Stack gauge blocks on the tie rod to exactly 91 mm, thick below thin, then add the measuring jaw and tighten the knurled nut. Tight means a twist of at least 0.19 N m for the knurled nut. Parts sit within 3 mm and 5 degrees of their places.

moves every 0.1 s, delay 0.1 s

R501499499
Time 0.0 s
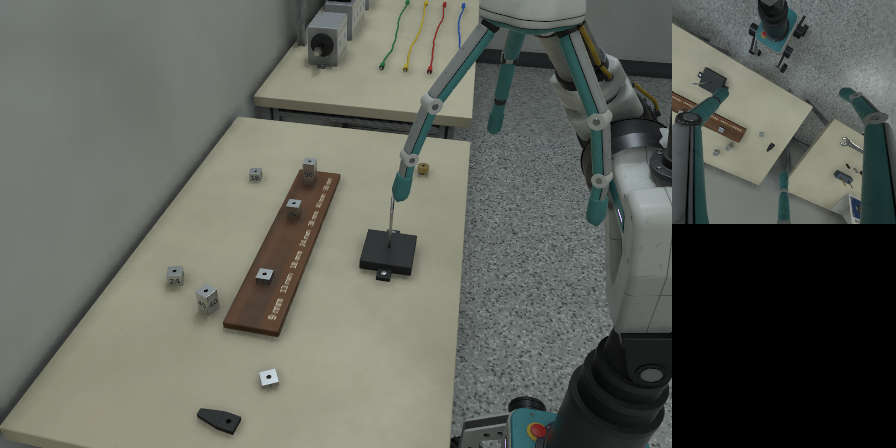C538 R533571368497600497480496402175t500404700i583548700m417548700e556539447

B502500506
B507500521
B514499539
B518499551
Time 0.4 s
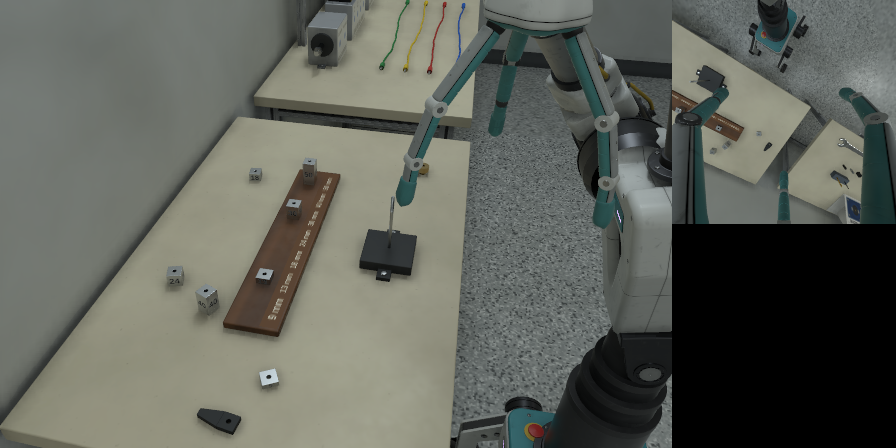C538 R533571365497600496483496401175t500404700i583548700m417548700e555539445

B519499554
B517500548
B512500532
hold
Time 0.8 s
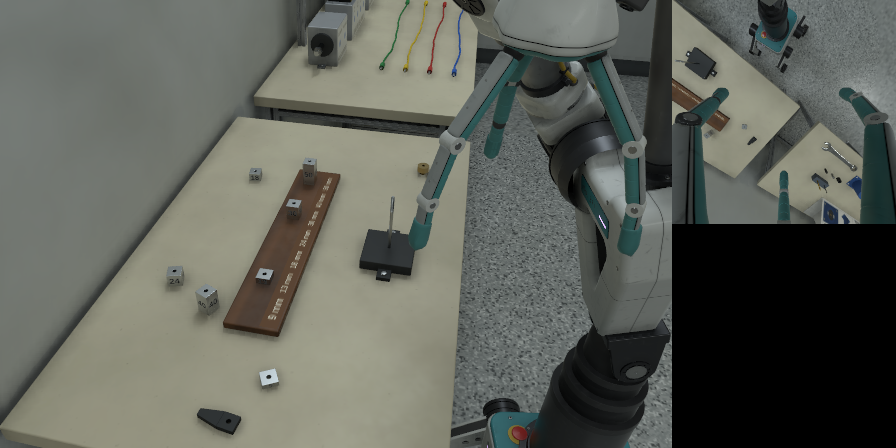C538 R533571354498600496498496400175t500404700i583548700m417548700e544539436

hold
hold
hold
hold
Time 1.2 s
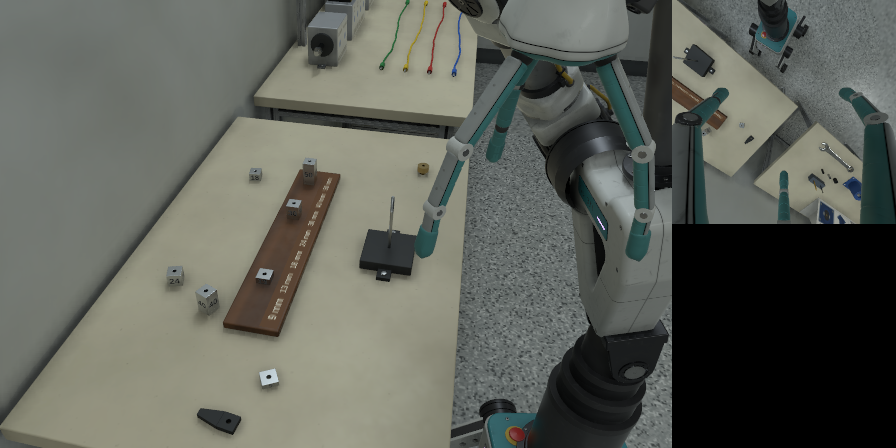C538 R534571353498600496499496400175t500404700i583548700m417548700e542539434

hold
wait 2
R500500499
R498500498499500500500
R495501497497500501500
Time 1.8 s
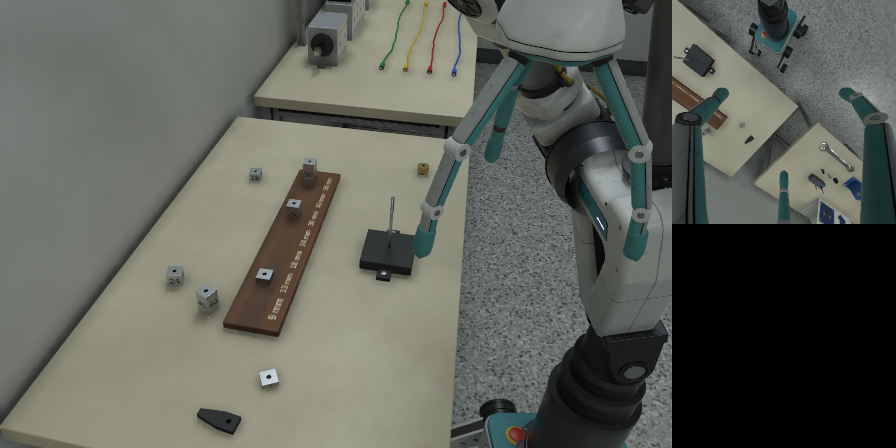C538 R534571353498600496499496400175t500404700i583548700m417548700e542539435

R492501496495500501500e494501508
R488501495494500501500e494501511
R485502494492500501500e492500513
R481503492491500502500e491501516
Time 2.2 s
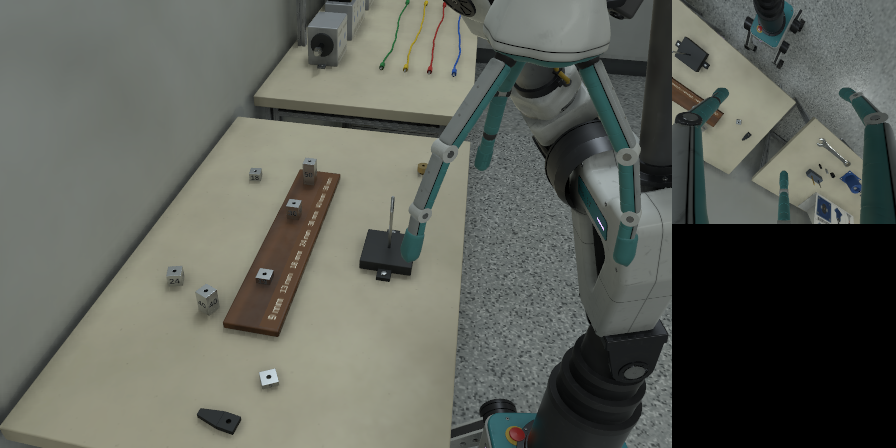C538 R531571351497600491499491400175t500404700i583548700m417548700e541539436

R476504491489500503500e488502519
R472503491487500503500e486503522
R467504490486499504500e485504525
R463504490484499505500e484505528
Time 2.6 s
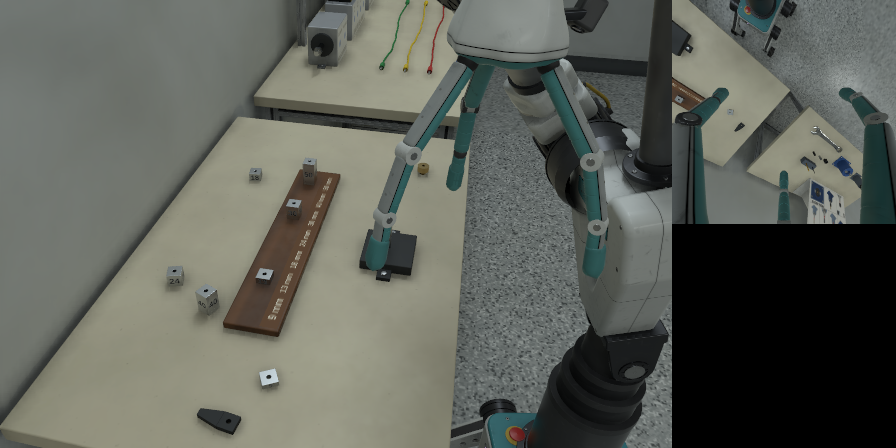C538 R524572348495598482499482402175t500404700i583548700m417548700e538539441

R459505490483499506500e483506530
R455505492482499506500e483507534
R451506494482498507500e482508536
R448507495481498508500e482510539
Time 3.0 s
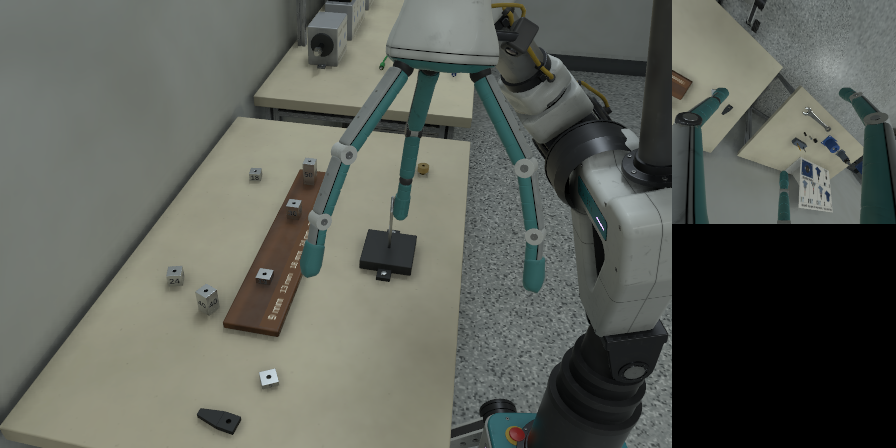C538 R509574343490592463502463407175t500404700i583548700m417548700e534540450

R446508497481497509500e482512541
R443510500480497510500e482514544
R441511504480496511500e483516546
R441513508479496513500e484518550
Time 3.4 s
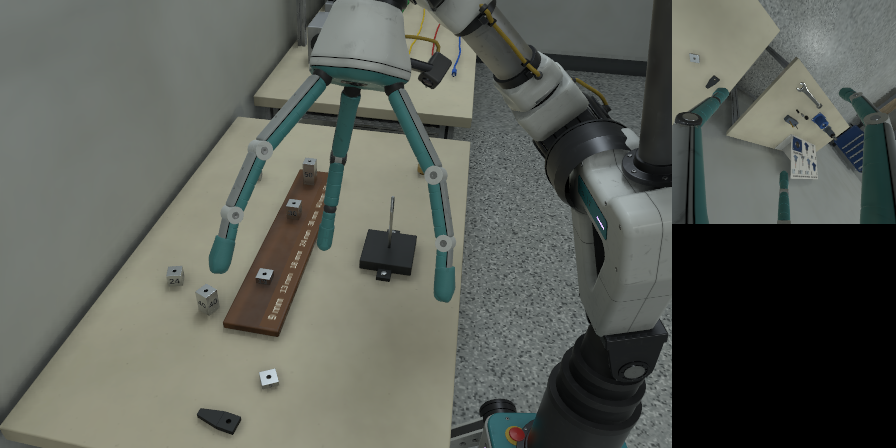C538 R491575341483582445509445417175t500404700i583548700m417548700e529543462

R442514512479495513500e485521552
R444517516479495514500e486523552
R448519520479495514500e488526554
R453523522478496513500e490528554
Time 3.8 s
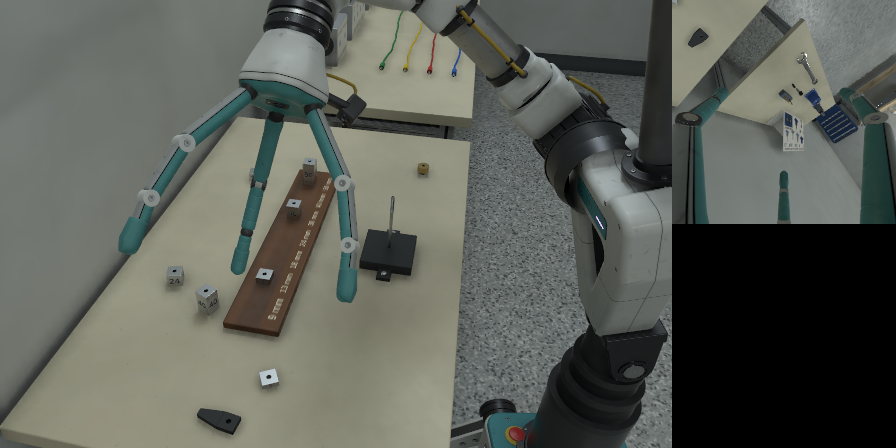C538 R472578344476565427521431431175t500404700i583548700m417548700e524549477

R461524523477496511500e492529552
R470524521476497508500e493530547
R480522518474498504500e494531543
R491519512471498498500e494531537
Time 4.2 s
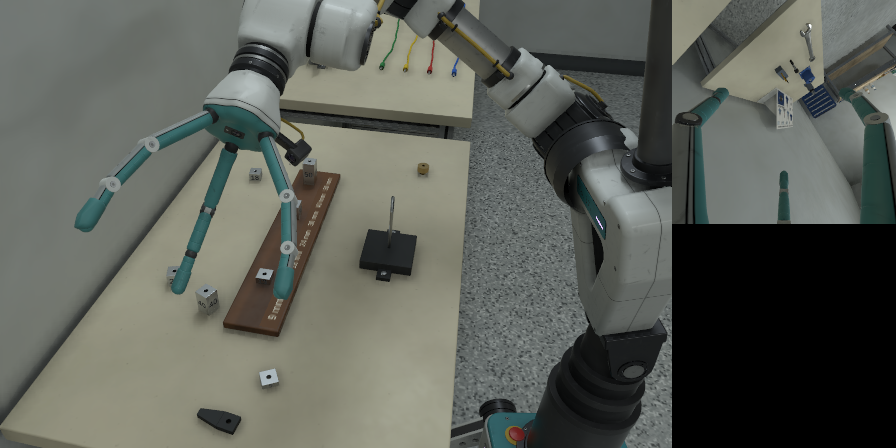C538 R460584350473542413532419451175t500404700i583548700m417548700e522556493

R501514506468499492500e493529529
R509505500466498486500e492528521
R516493494464496481500e490526512
R520476490462492480500e487524502
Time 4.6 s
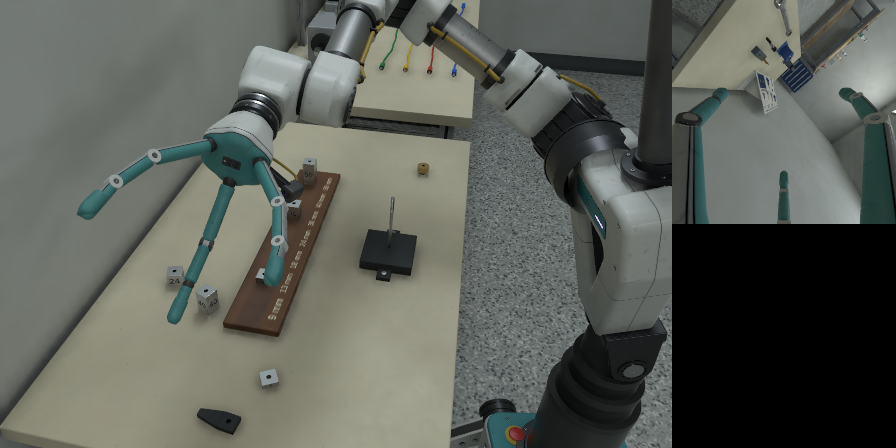C538 R459585351477514404525405480175t500404700i583548700m417548700e521563503

R523455488462488485500e485523496
R529434490464483497500e485519490
R535422493469479512500e487513486
R541421497476479527500e490505482
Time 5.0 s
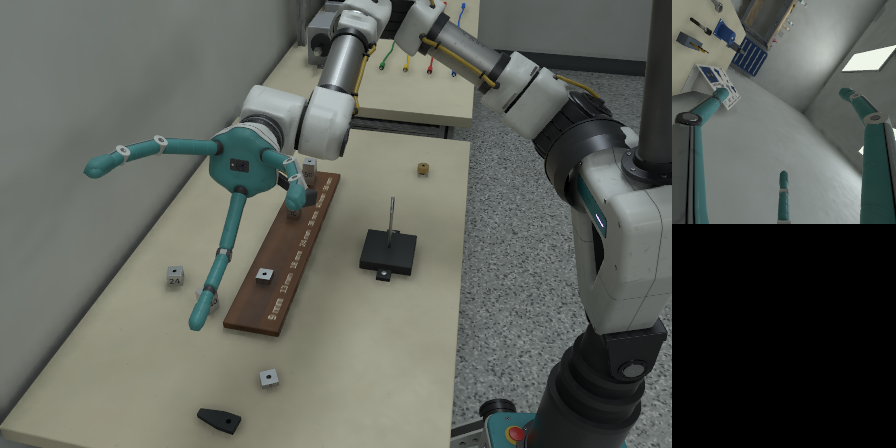C538 R466568349488478403512403521175t500404700i583548700m417548700e518568502

R545430500483480537500e492501481
R550444502488482543500e494500484
R552461503493483546500e494499482
R550479504497484546500e494501484
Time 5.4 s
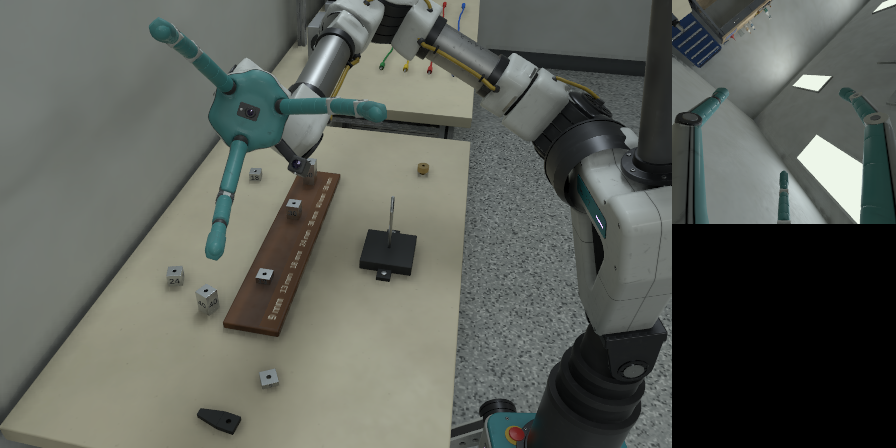C538 R482545349519462410539418543175t500404700i583548700m417548700e516569497

R548495504501484545500e495500485
R544510504505485544500e496498484
R537524505508485543500e496498483
R528536506512486541500e496499484
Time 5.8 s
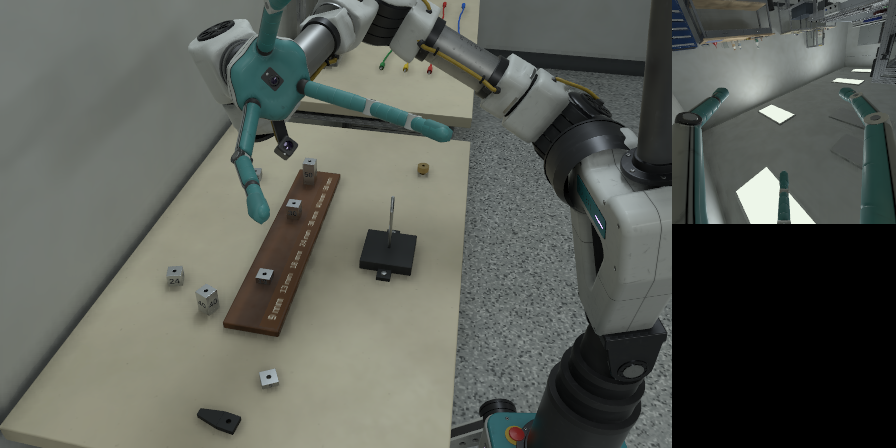C538 R500545351548479415565443551175t500404700i583548700m417548700e515568493

R518546509515487539500e496498482
R508552512518489537500e497498485
R499557514521490535500e498496483
R488558518523493533500e498497485
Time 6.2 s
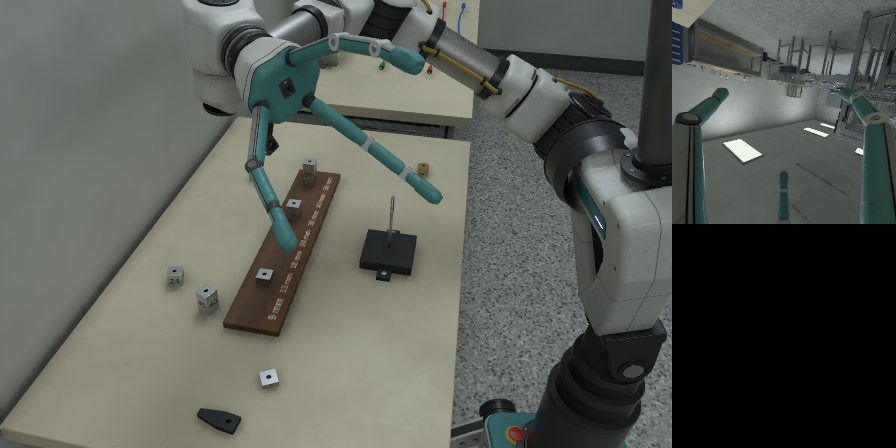C538 R507562355561515422577465553175t500404700i583548700m417548700e514567489

R479559521524494530500e498498485
R471556525525497528500e498498486
R466553529526498526500e498499486
R461548531527500524500e499498486
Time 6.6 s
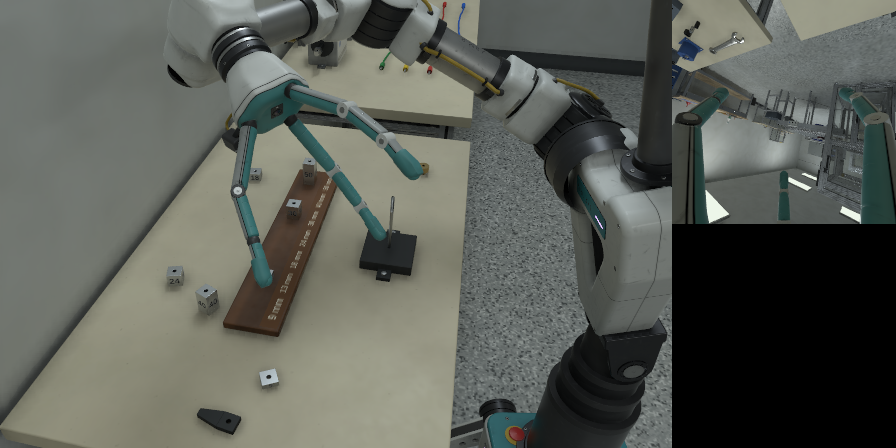C538 R500583363554552434583478551175t500404700i583548700m417548700e513566485

R458543534527502522500e499498486
R456537537526504520500e499497486
R456532539525505518500e499498488
R457527540525506517500e500498489
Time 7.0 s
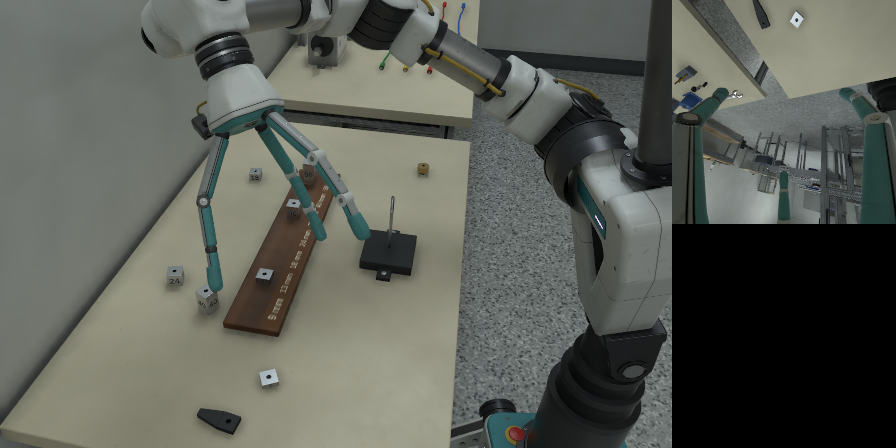C538 R486600375538578451588485544175t500404700i583548700m417548700e513565481

R459522540524507515500e500498489
R461517540522508513500e499499489
R464513539521508512500e500499491
R467509537519508511500e499500491
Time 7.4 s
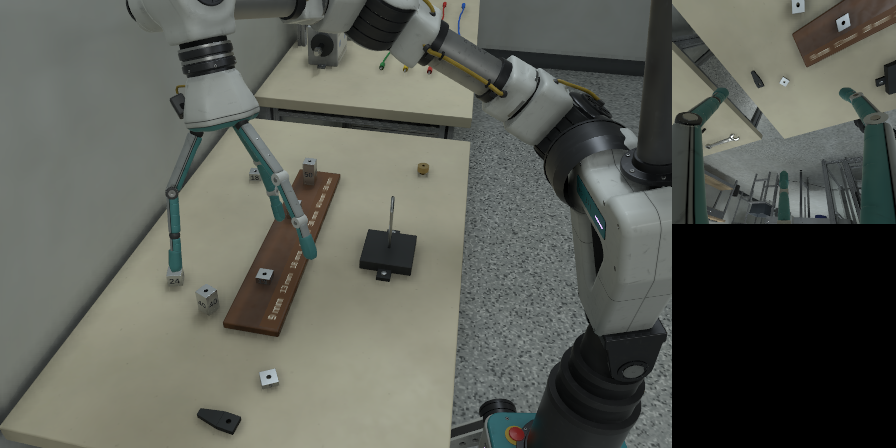C538 R471608389522593469593489534175t500404700i583548700m417548700e513564478

R471506535517508509500e500498491
R475503532516508508500e499501492
R479502529514507507500
R483501525512506506500
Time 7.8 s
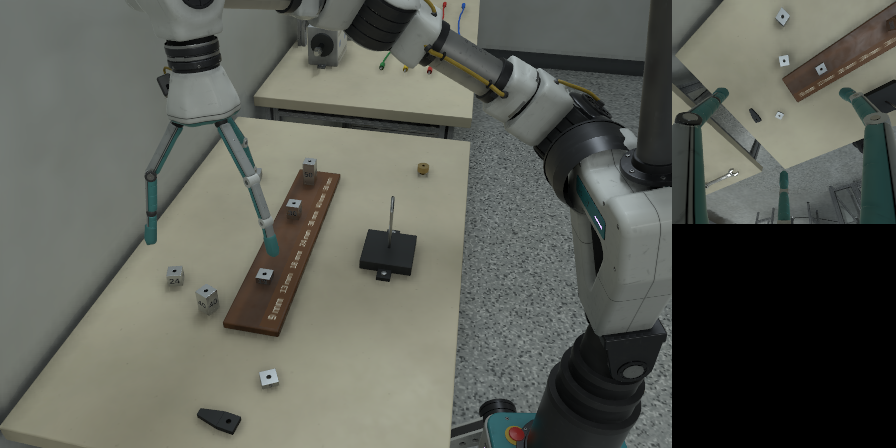C538 R461611401511598485597493524175t500404700i583548700m417548700e513564476

R486500521510505505500
R489499518508505504500e499501496
R492498514507504503500e498503495
R494499509
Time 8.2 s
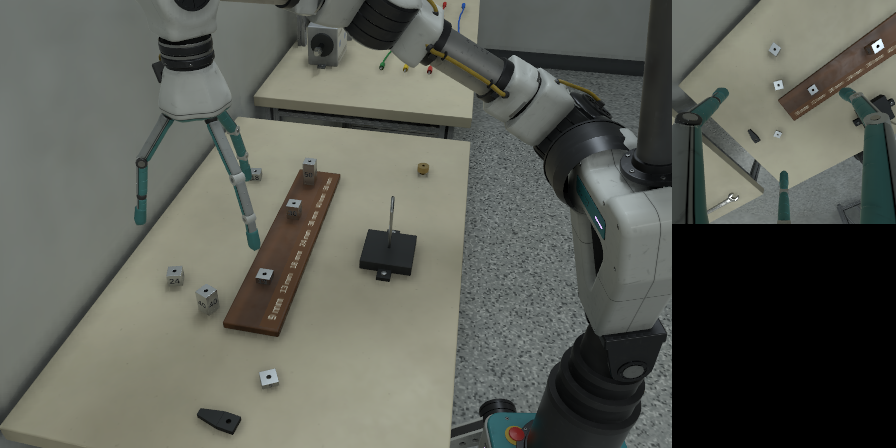C538 R456612409506600495598495518175t500404700i583548700m417548700e514563474

R497499505
hold
hold
hold
hold
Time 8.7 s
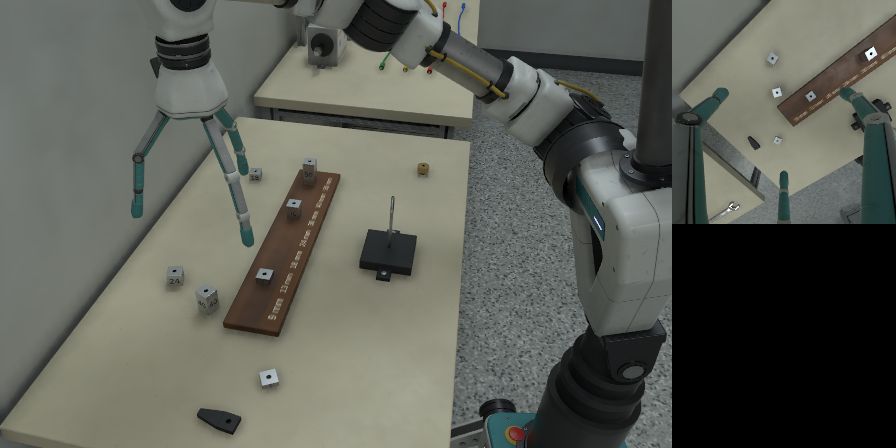C538 R454612412505600498599496516175t500404700i583548700m417548700e513563474

hold
hold
R502498498
hold
R503498498
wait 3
R499507499t500503500i498499500m502499500
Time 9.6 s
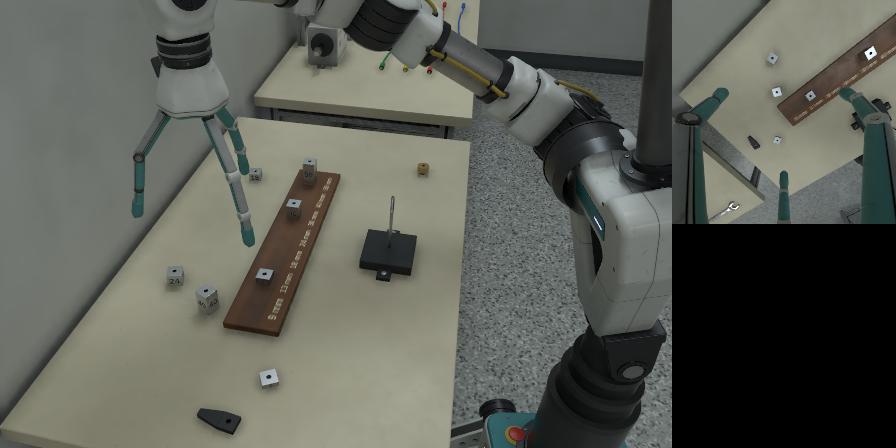C538 R455612411505600498599496516175t500404700i583548700m417548700e513563474

R497515499t500508500i493496500m507496500
R495524500t500512500i490494500m510494500
R493528501t500511500i490494500m510494500
R493529502t500511500i490495500m510495500
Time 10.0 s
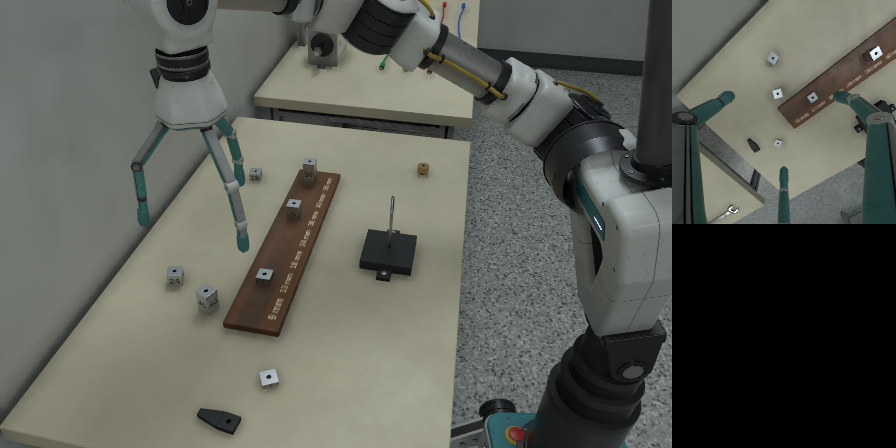C538 R453617411505600498599496516157t500415700i574542700m426542700e513565475

R494530501t500511500i490495500m510495500
R494530501t500511500i491495500m509495500
R494529501t500511500i491494500m509494500
R494529501501501501500t500511500i491494500m509494500
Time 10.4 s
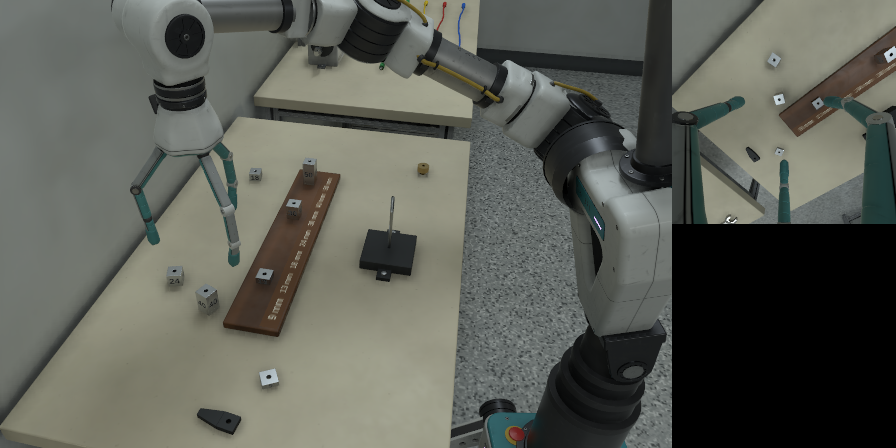C538 R451626412505600498599496516128t500430700i561536700m439536700e511569477

R494528501t500511500i490494500m510494500
R494529501t500511500i490494500m510494500
R494529501500500500500t500511500i490494500m510494500
R494530500t500512500i490494500m510494500
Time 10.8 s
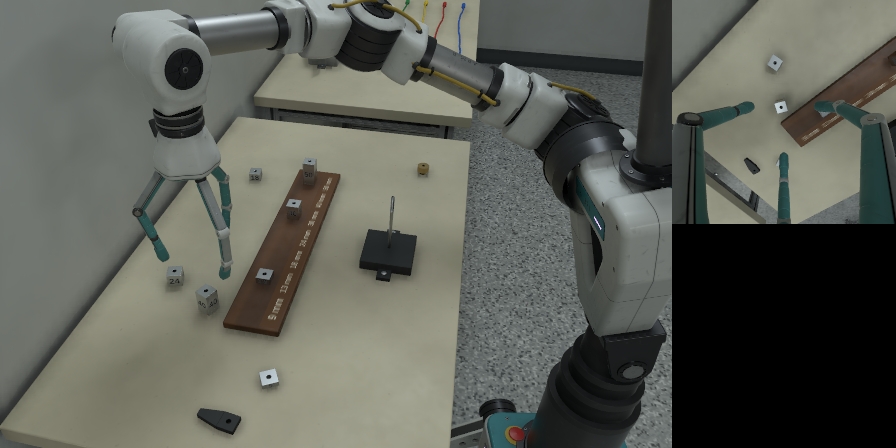C538 R449635413504600499599496516097t500446700i548528700m452528700e509573478

R495530499t500512500i490494500m510494500
R496527499t500512500i490494500m510494500
R499524499t500512500i489494500m511494500
R500516500t500512500i489494500m511494500
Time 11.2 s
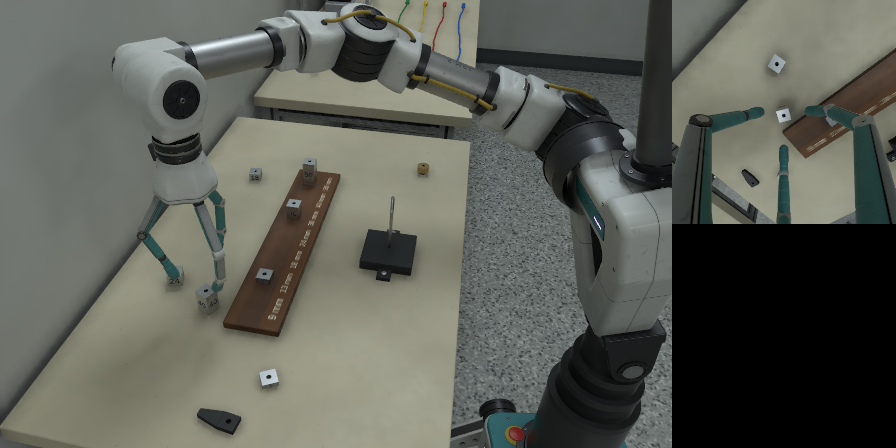C538 R447645413504600499599496516066t500462700i535520700m465520700e507578479

Rt500506500i495497500m505497500
Rt500504500i495497500m505497500
Rt500504499i495497499m505497499
Rt500509498i489494497m511494497
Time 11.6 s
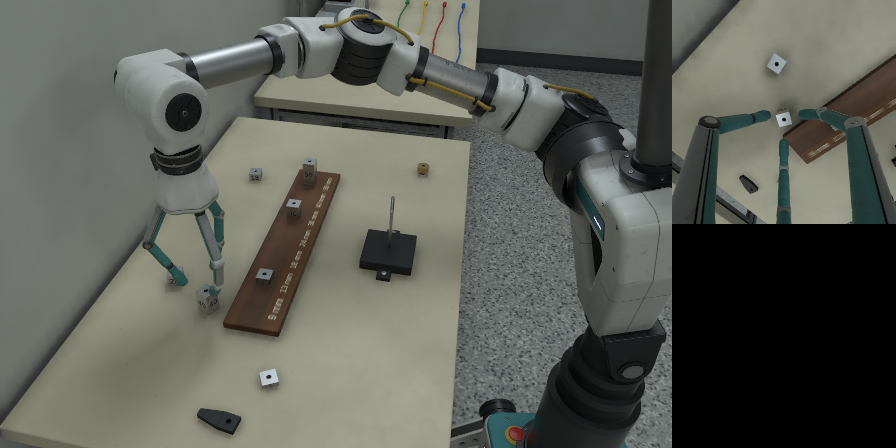C538 R447648413504600499599496516046t500472700i526515700m474515700e506580480

Rt500499500i499500500m501500500
R501501499t500496501i503502501m497502501
R501508499
R501517498
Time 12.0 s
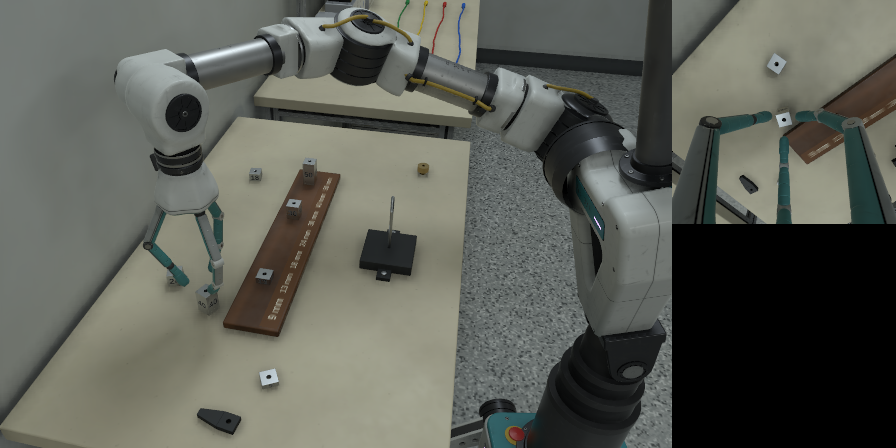C538 R447648413504600499599496516042t500472700i523514699m477514699e506580480

R502521499500501500500
R502521499
R502514499
hold
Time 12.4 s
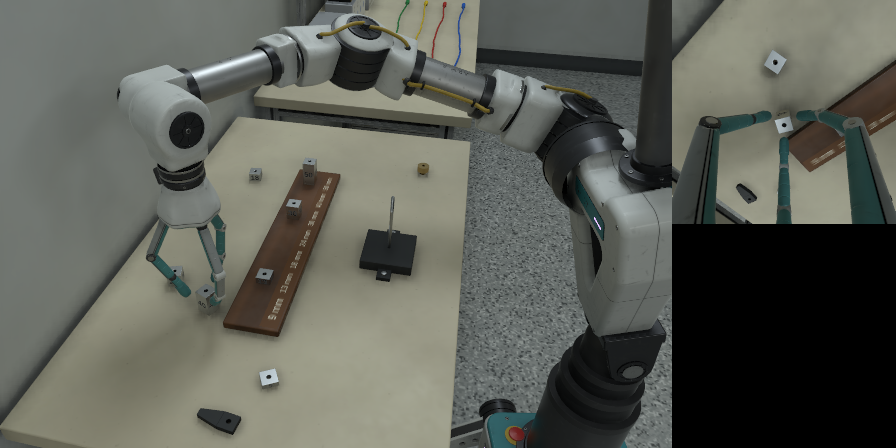C538 R447654413504600499599496515043t500472700i524514699m476514699e506582481

hold
hold
hold
Rt500503500i498499500m502499500
Rt500505500i496498500m504498500
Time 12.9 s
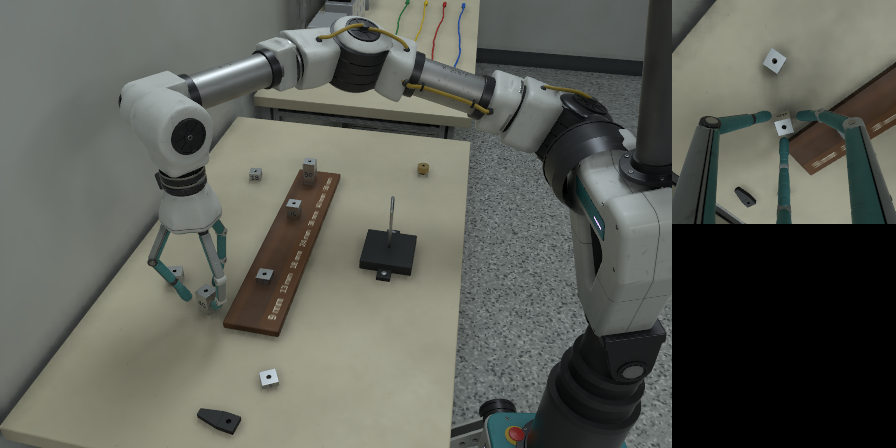C538 R447656413504600498599496515043t500472700i524514699m476514699e505583481

Rt500505500i496498500m504498500
Rt500505500i496497500m504497500
Rt500505500i496497500m504497500
Rt500501500i496498500m504498500
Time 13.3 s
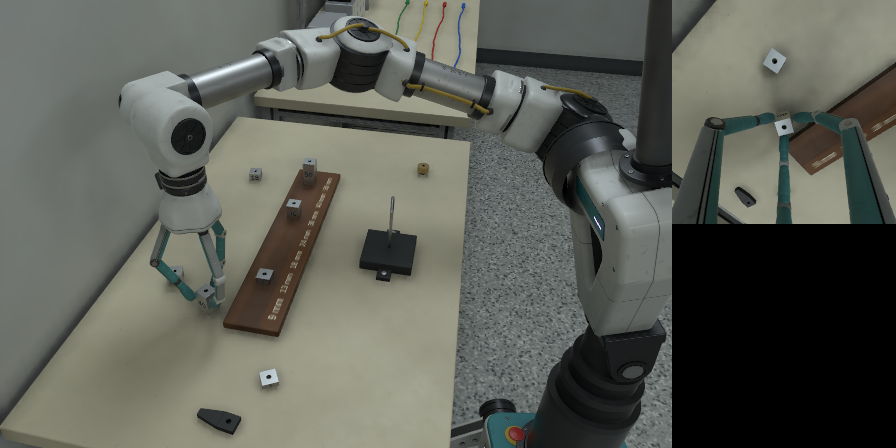C538 R447656413504600498599496515031t500478700i519511699m481511699e505583481

Ri496498500m504498500
Rt500502500i499500500m501500500
Rt500507498i494497498m506497498
Rt500511497i489494496m511494496
Rt500512496i486492494m514491494
hold
Ri487491495
hold
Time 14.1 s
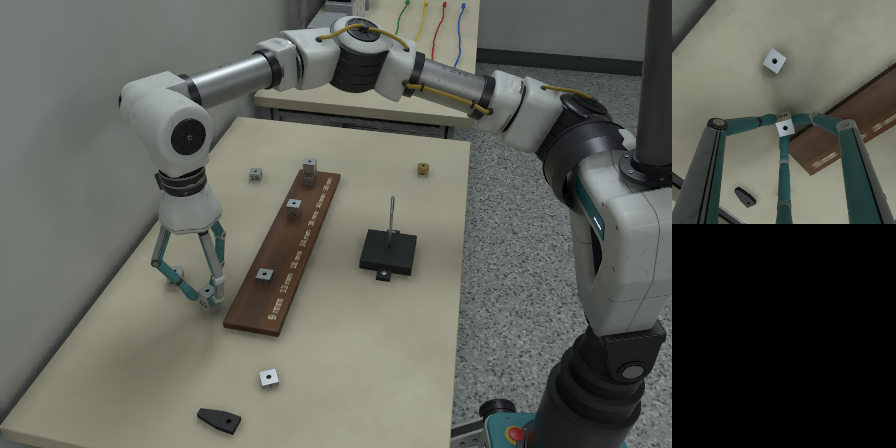C538 R447656413504600498599496515024t500482699i515510699m484510699e505583481

hold
R503489500
R507480502500499501500
R519470507500498501500
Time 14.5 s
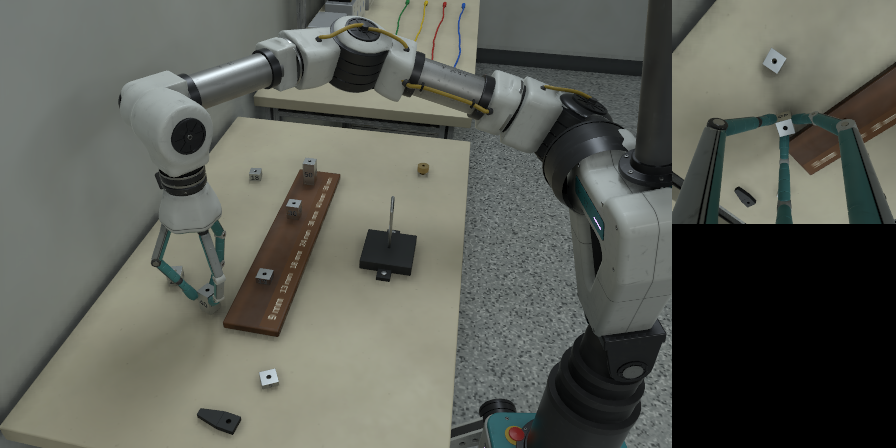C538 R447655413504600499599496515024t500482699i515509699m485510699e505583481

R533465513500496500500e513477525
R547465519500493500500e517476537
R556466524500492500500
R561468526500491500500
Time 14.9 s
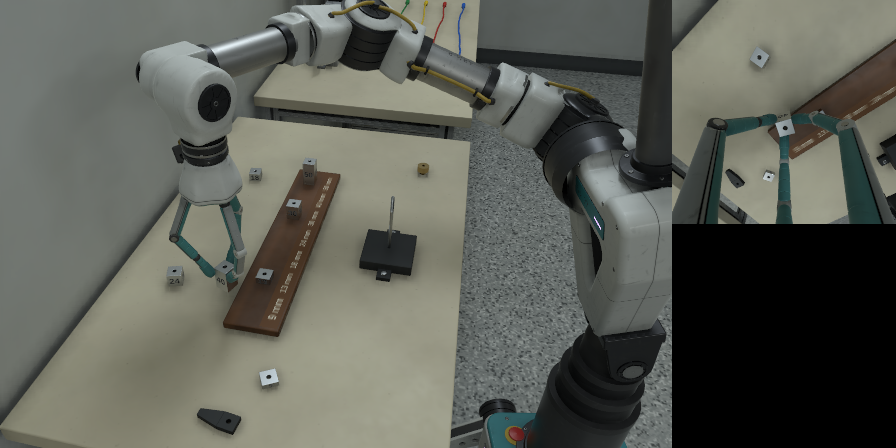C538 R456645417503600498598497520024t500482699i515509699m485510699e509577488

R562470526500490499500
R563470526501489499500
R564470526501489499500
R563469526501489499500
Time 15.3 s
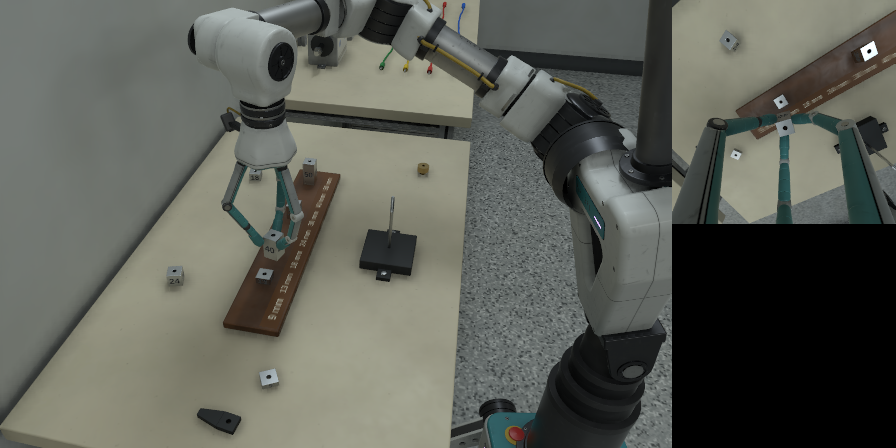C538 R475636426503600499595497530024t500482699i515509699m485510699e517571503

R562469525500489499500e528490538
R561469525500489499500e528491535
R561469525500489499500i487493496e529492534
R561469524501490499500e529493532
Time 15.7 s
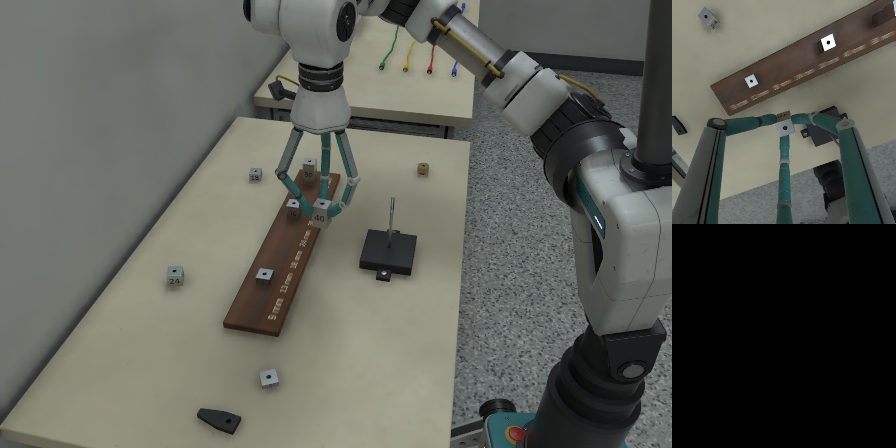C538 R492628433503600499592498540024t500482699i515509699m485510699e526567515

R560471524501490499500e529494530
R558477523501492499500
R553486521501493499500
R540499516500495499500
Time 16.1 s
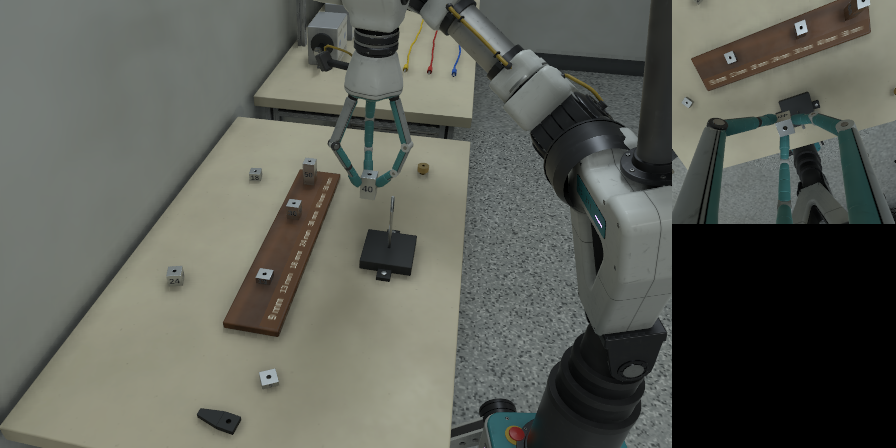C538 R512619442503600500587497550024t500482699i515509699m485510699e535565524

R524509511500496499500
R512510505
hold
R503502499
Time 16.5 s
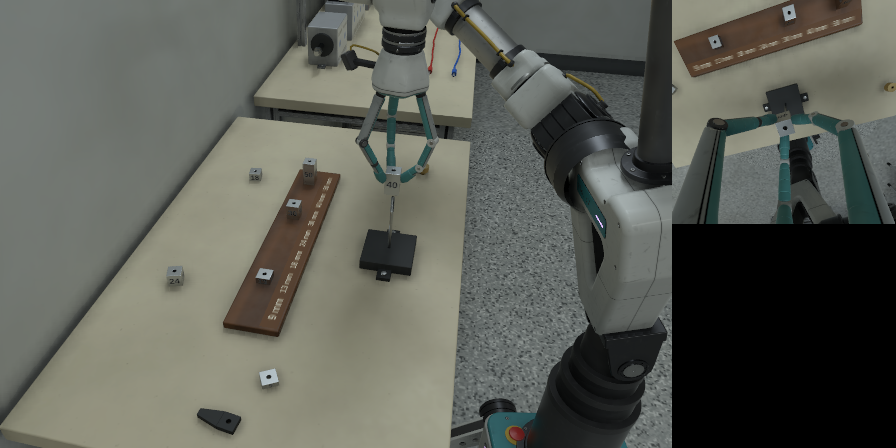C538 R520621446504600500584497553024t500482699i515509699m484510699e539567530

hold
Ri488493496m512490496
hold
hold
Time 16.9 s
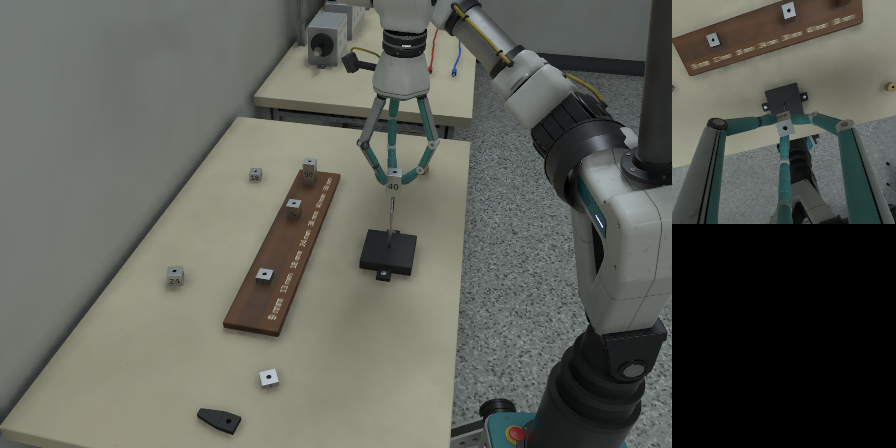C538 R521622446504600500584497554024t500482699i515509699m484510699e539567530

R501501499500503500500
R501503498500505499500i489492496m514490495
R501505498500505499500
R502505498
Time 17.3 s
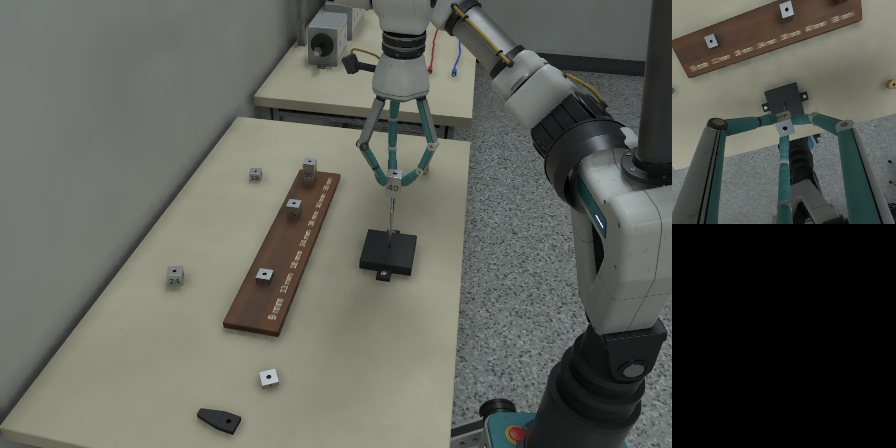C538 R521622446504600500586496551024t500482699i515509699m484510699e539567530

R502504498
R501504499
R501504499
R500504499
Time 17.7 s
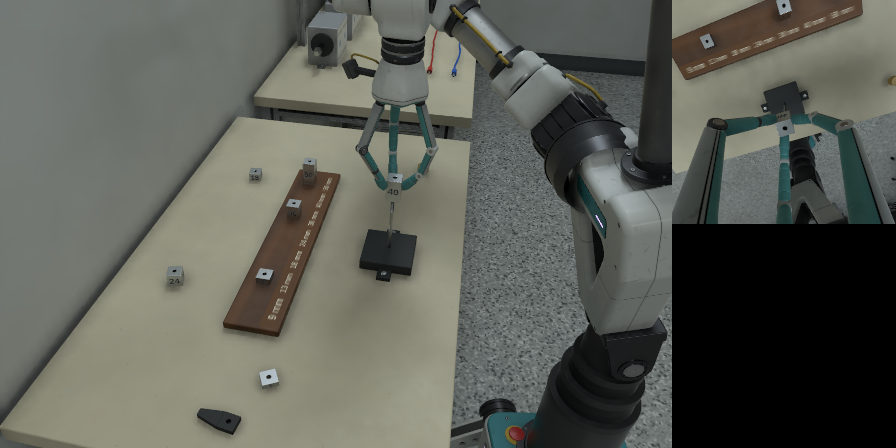C538 R521624445505600500587496549024t500482699i515509699m484510699e539568530

R501503499
hold
hold
hold
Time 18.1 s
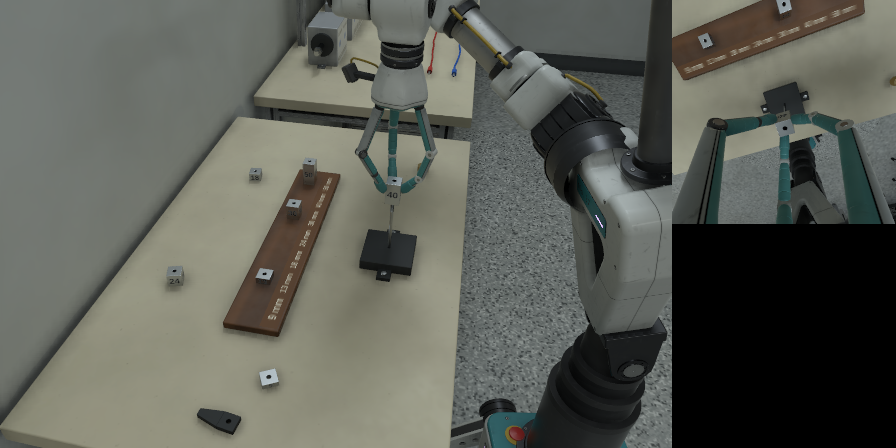C538 R521626445505600500587496550023t500482699i515509699m484510699e538568531

Ri488494496m513489495
hold
R501500498
R501507498
R501517498e501506505
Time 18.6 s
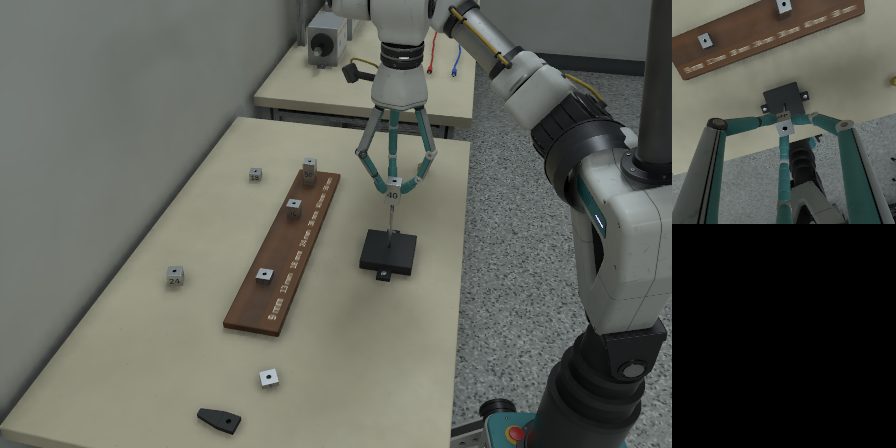C538 R521626445505600500587496550024t500482699i514510699m484510699e538569531

R502530499
R502540499
R502545499
R502546499
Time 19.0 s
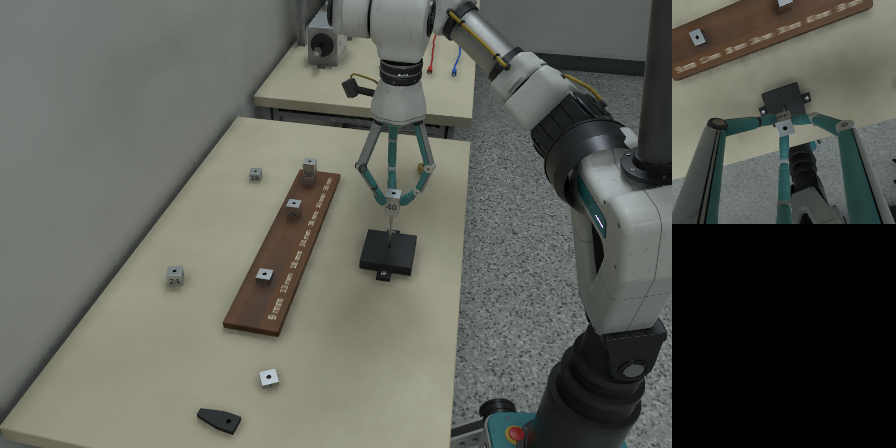C538 R521633445505600500587496550024t500482699i514510699m484510699e538571532

R502540499
R502532499i489492496
R502523499
R502516499
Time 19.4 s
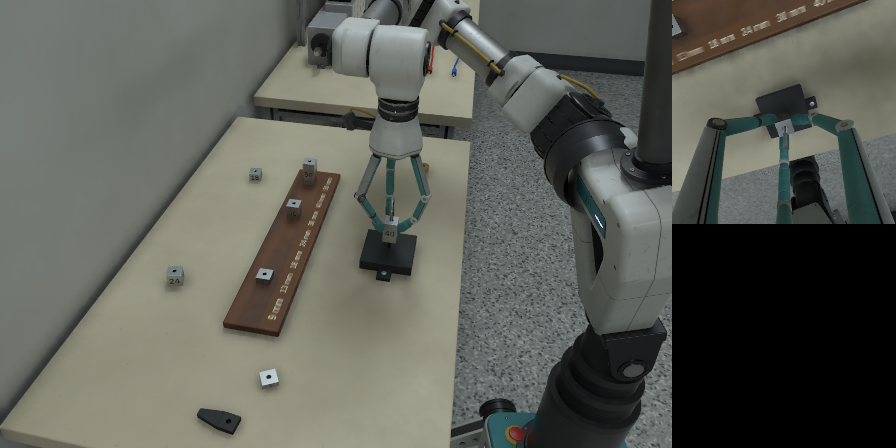C538 R521647445505600500587496550023t500481699i514509699m484510699e535577533

R501509499i489495496m513489494
hold
Rm512489495
hold
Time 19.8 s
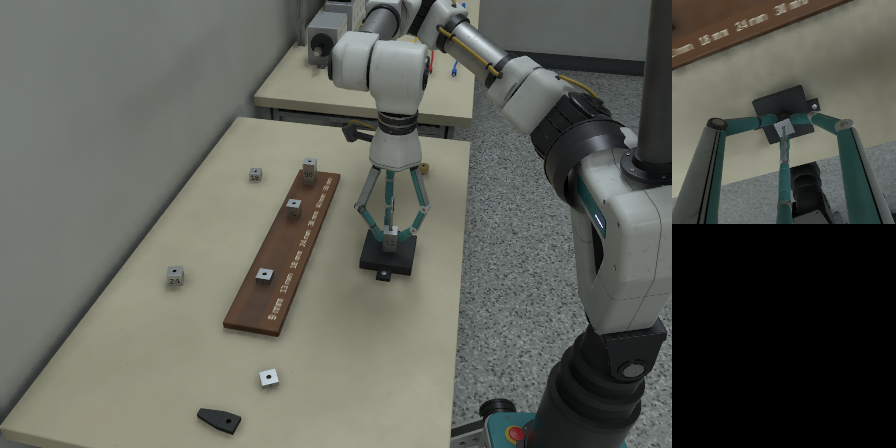C538 R521651446505600500587496549023t500482699i514508699m485510699e535579533

hold
R501498498500505501500
R501497498500508501500i490497497m511488495e504498503
R501498498500508501500
R501499498500505500500
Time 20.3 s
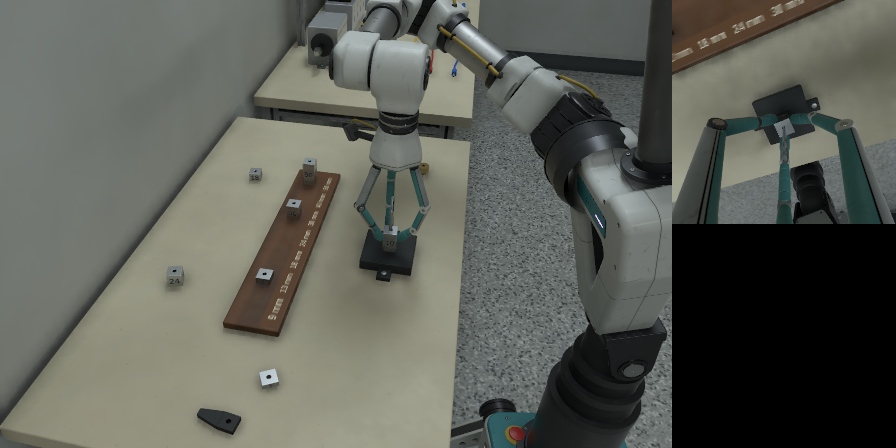C538 R521651446504600499589496545023t500482699i514508699m485510699e535578533

R501500498
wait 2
Rt500505499i495499499m506494498
Rt500499500i500500501m500500501
Ri501500500m499500500
Rt500499500i501501500m498500500
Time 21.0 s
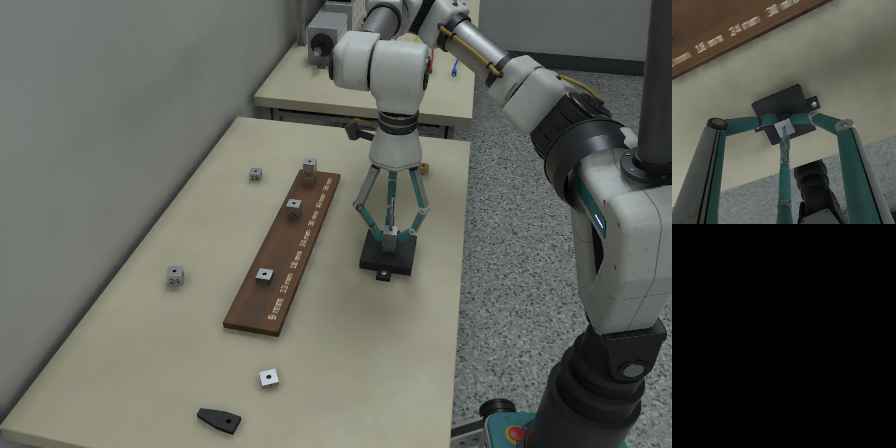C538 R521651445504600499590496543024t500482699i515508699m484511699e535578533

R501500499t500498500i501501499m498500499
Rt500497500i502501500m498501500
Rt500493500i507504500m494503500
hold
hold
